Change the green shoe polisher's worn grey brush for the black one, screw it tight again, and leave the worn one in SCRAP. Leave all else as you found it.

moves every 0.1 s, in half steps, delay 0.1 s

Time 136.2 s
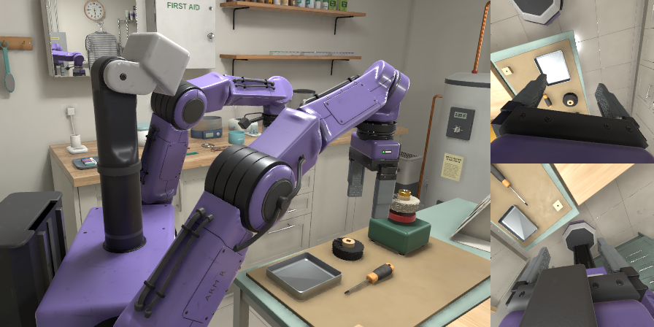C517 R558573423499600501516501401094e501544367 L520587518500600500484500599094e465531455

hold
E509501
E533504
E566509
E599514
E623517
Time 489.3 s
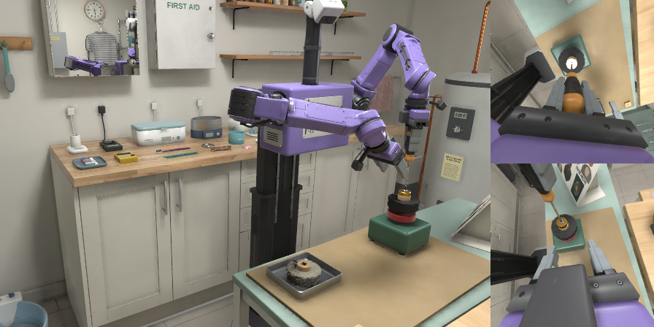C517 R616591536557571541557501418060e500541522 L634579560502600499500499400030e641493638

hold
L503512499502506501500
L503512499502508501500
L503512499502510501500
L502512501500510500500
L502512501500510500500
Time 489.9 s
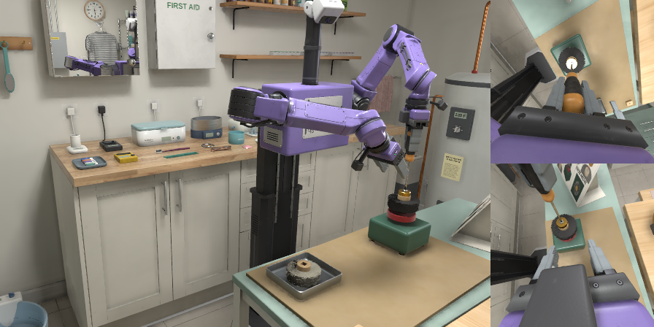C517 R616591536557571541557501418060e500541522 L634579560502600499498500400030e642493637

L498512499501512498500
L498512499501512498500
L499512497503512499500
L503512499502512501500
hold
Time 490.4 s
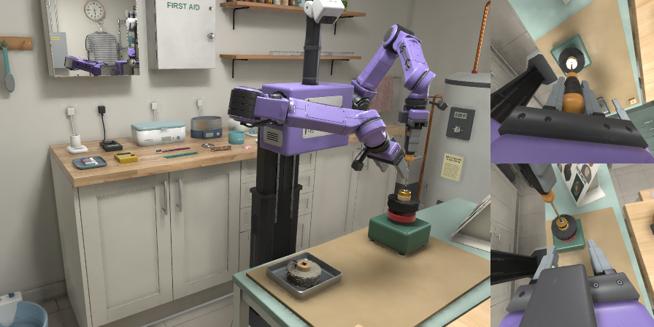C517 R616591536557571541557501418060e500541522 L634579560502600500493500400030e642493637

L502512501500510500500
L502512501500512500500
L502512501500512500500
L502512501500512500500
L502512501500512500500
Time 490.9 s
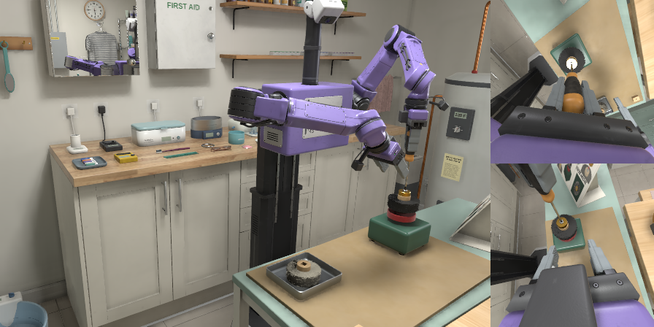C517 R616591536557571541557501418060e500541522 L634579560502600499488500401030e643494637

hold
L503512499502510501500
hold
hold
hold
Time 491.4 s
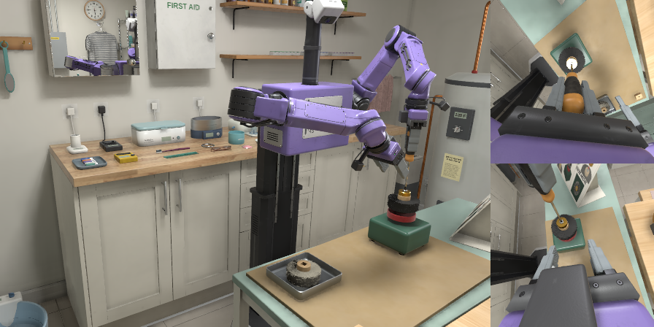C517 R616591536557571541557501418060e500541522 L634579560502600499484500401030e644494637

L502512501500504500500
hold
hold
hold
hold
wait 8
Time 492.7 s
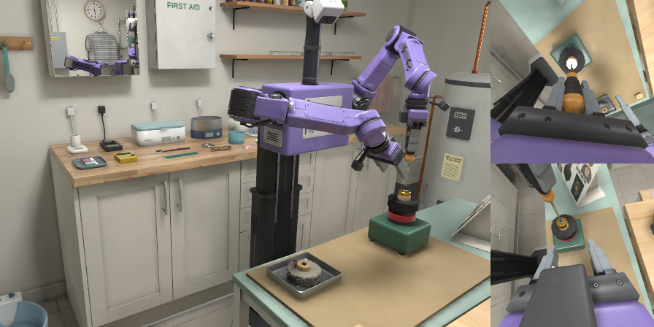C517 R616591536557571541557501418060e500541522 L634579560502600499484499401030e644494638

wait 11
L502502501500496500500
L502504501500494500500
L502500501
L499494502
L498484499501498498500
L498472499
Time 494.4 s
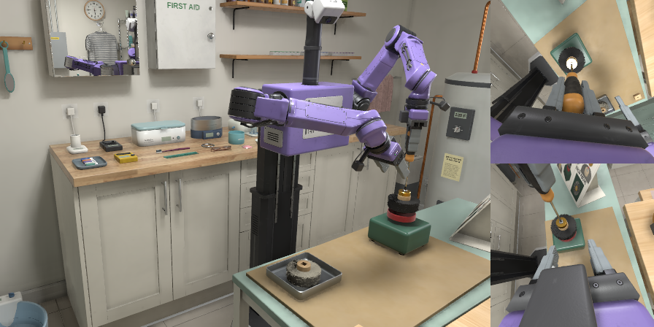C517 R616591535557571541557501418060e500541522 L634579560501600499486499401030e644494638

L498464499
L498464499
L498472499
hold
hold
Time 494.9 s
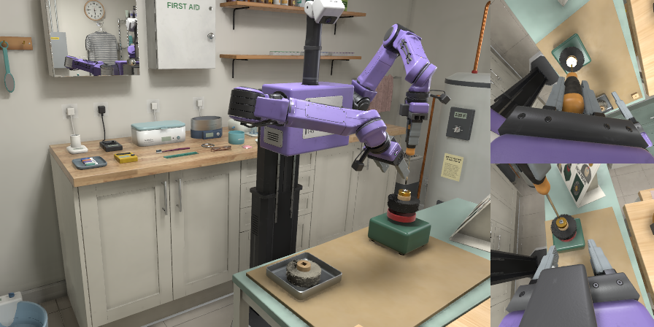C517 R616591536557571541557501418060e500541522 L634574560502600500487500401030e642493639

hold
hold
L500500500500496500500
L504500497501490503500
L501500498501484503500
L501500498500476504500
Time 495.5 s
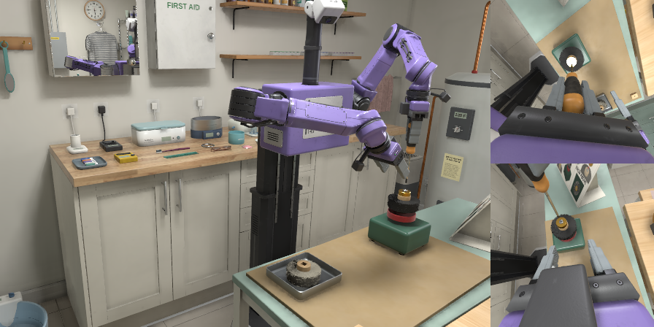C517 R616591536557571541557501418060e500541522 L634573560502600500488500401030e642493639

L498498499500470504500
L498496495502464505500
L498496495502460505500
L499496493502458505500
L497496492502456505500
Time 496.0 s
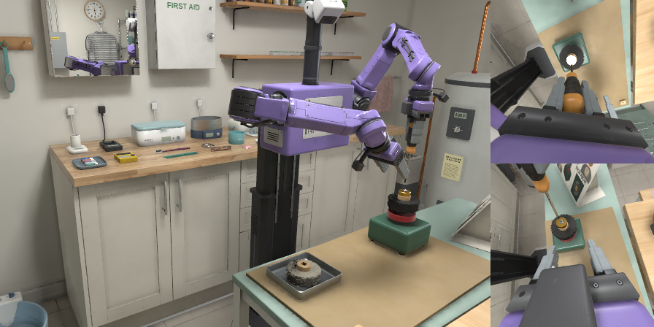C517 R616591536557571541557501418060e500541522 L634573559499600500506500400030e640492638

L499496493501456507500
L500496496501456507500
L501498494501458507500
L497498492502458505500
L497498492502456505500
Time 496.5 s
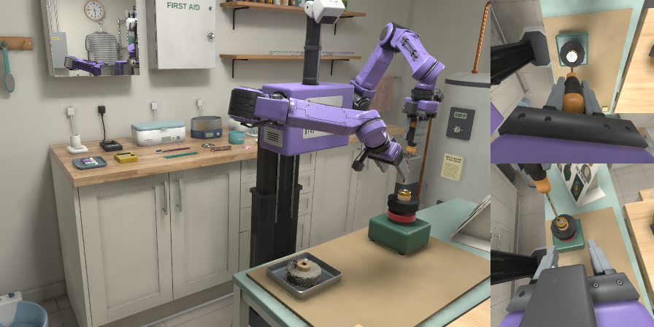C517 R616591535557571541557501418060e500541522 L634572558494600500535502406030e638491638

L497496492502456505500
L501498494501456507500
L501496494501456507500
L501498494501458507500
L497496492502458505500
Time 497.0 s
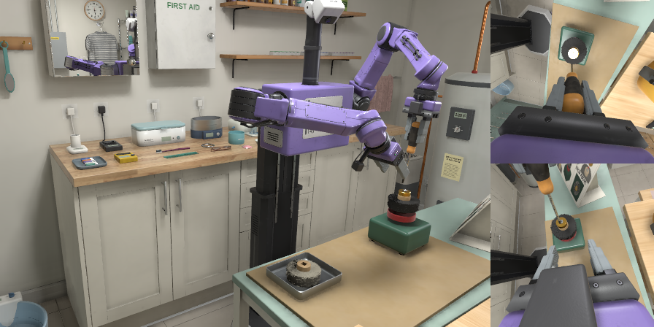C517 R616591535557571541557501418060e500541522 L633572556490599499563506423030e635491637

L497496492502458505500
L496494491502456505500
L499496493501456507500
L501496494501456507500
L501496494501458507500
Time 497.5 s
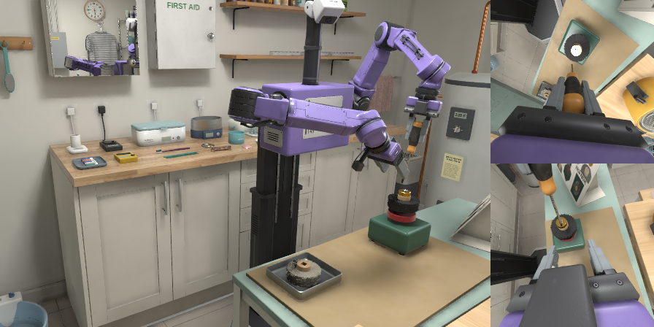C517 R616591535557571541557501418060e500541522 L633571555486599496583509445030e632490636

L501496494501458507500
L497496492502456505500
L496496489502456505500
L498496490502456505500
L500496491501458507500
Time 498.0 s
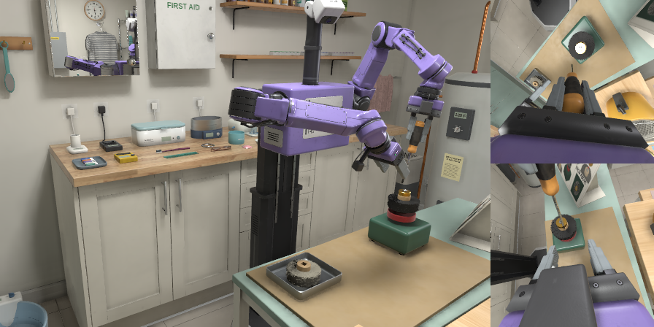C517 R616591536557571541557501418060e500541522 L633570553484598493595514471030e629490636

L497498492501458507500
L496502491500460513500
L490506488500462518500
L486510484499466524500
L482514482499470529500
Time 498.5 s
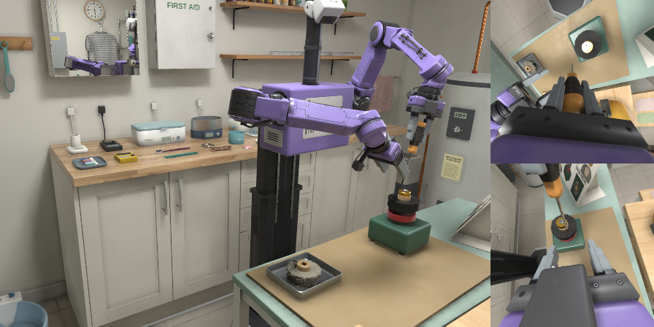C517 R616591536557571541557501418060e500541522 L632570551480597488598520499030e628490635

L482516482497470532500
L479514483497470532500
L478514487495470531500
L476514486495470531500
L479516483496470534500
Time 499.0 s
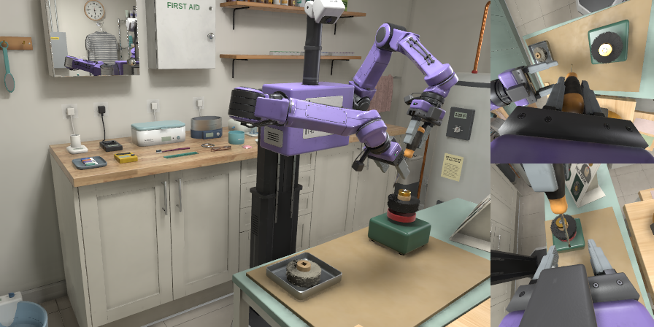C517 R616591535557571541557501418060e500541522 L629573547465592482591538517030e634491635

L481518479496472534500
L484518478496472534500
L482516478497470532500
L481518479497470532500
L478520482496472530500e527516496
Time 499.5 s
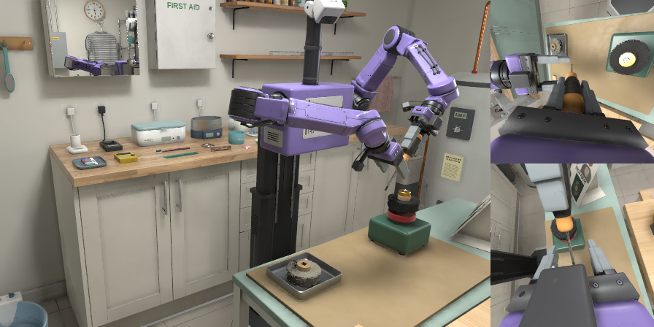C517 R616591535557571541557501418060e500541522 L625577543449581470573559534030e642495634

L474524480e518516487
L475530478498490513500
L475532478
L475532483499498502500
L479526487
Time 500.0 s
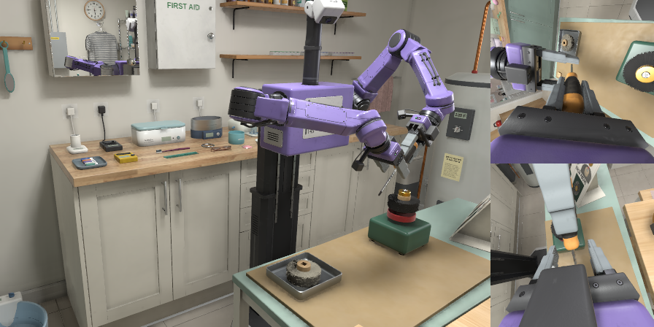C517 R616591536557571541557501418060e500541522 L620581539443573462560568541030e645498631

L482520491
L488512496
hold
hold
hold
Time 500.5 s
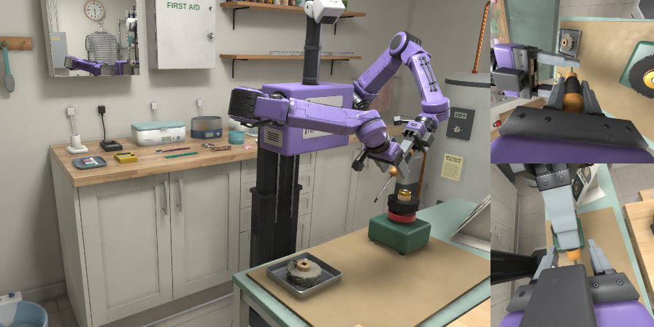C517 R616591536557571541557501418060e500541522 L617585537443573462560569541030e645500628

hold
R500498500500500500482
R502498501500500500460
R502498501500500500460
R502498501500500500472
hold
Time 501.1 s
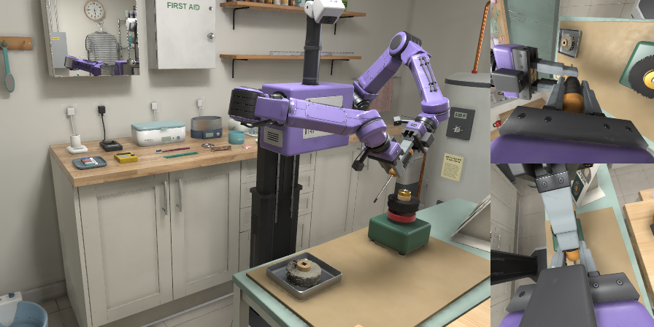C517 R616591535557571541557501418028e500541522 L617586537443573462560569541030e645500628

hold
hold
hold
hold
L498500499500500500525
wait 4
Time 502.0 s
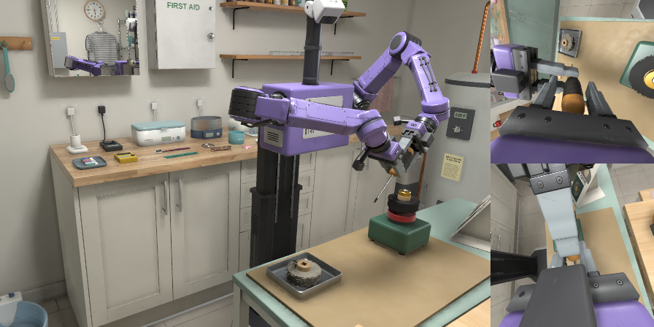C517 R617591536557571541557501418028e501541522 L617586537443573462560569541055e645500628

hold
L506494505
L512486511
L521474515
L529464519
L537452525
L545442531
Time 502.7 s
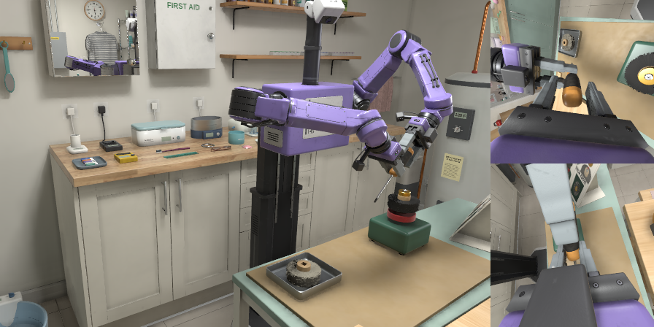C517 R617591535557571541557501418028e501541522 L620582539443573462560569541055e646498631

L549436536
L550436539501500498503
L554442545504500496500
L554452552508500488506e478474547
L555462564513500482500e464470545
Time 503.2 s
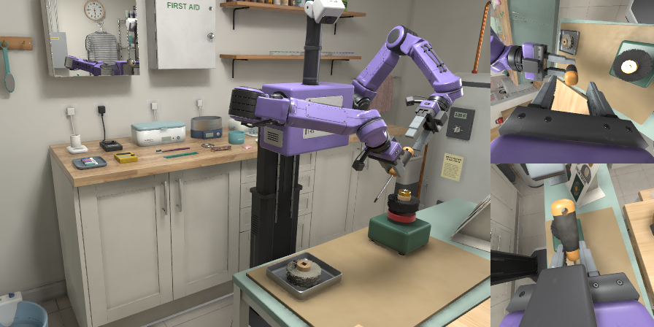C517 R617591536557571541557501418028e501541522 L630570547444574462561568542063e646494641

L553468572517500475505
L555474577521500472500
L556478580522500471505
L558480581522500471500e475482546
L557482582522502469505e528502568
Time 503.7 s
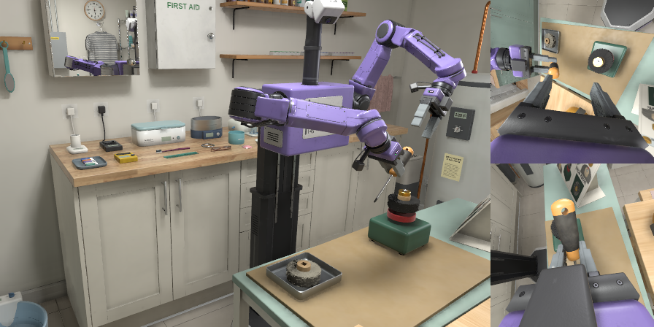C517 R616591536557571541557501418028e501541522 L641564561457586471570552549073e639488650

L557482582522502469500e576524585
L560480582522500469506e598540590
L562478581521500468500e593550583
L563476579521498468505e580552572
L561476575519498467500e568552561
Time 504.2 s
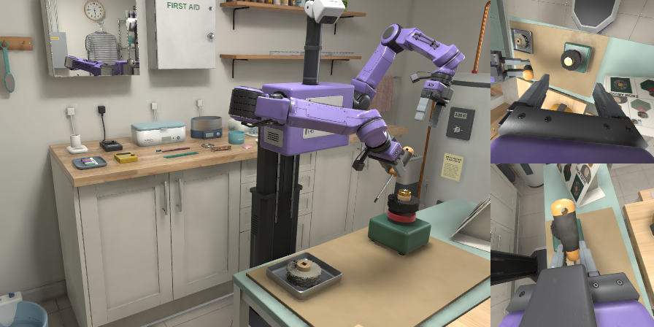C517 R617591536557571541557501418028e500541522 L652560577475596485579529554089e649492666

L559478574521498468503e557548551
L553480569519500471500e546544541
L549484563517500475500e537538534
L540488549513500479500e528530525
L529492537511500483500e519520516
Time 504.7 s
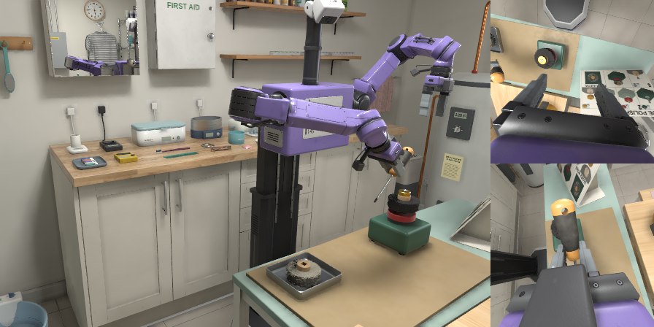C517 R617591536557571541557501418028e500541522 L662556591494600496582507557092e661501677

L515494523e512512508
hold
hold
hold
hold
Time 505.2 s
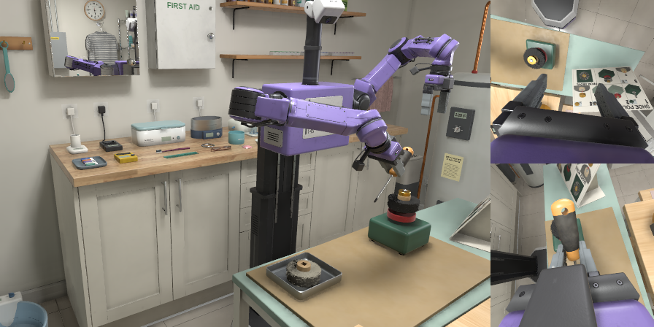C517 R617591535557571541557501418028e501541522 L665555595500600500582500557092e663504679

R496508494498500504500
R491518487496500507500 L500500500
R486530475492500512500
R481542466487500516500
R475556456484500523500
R472568450481500529500
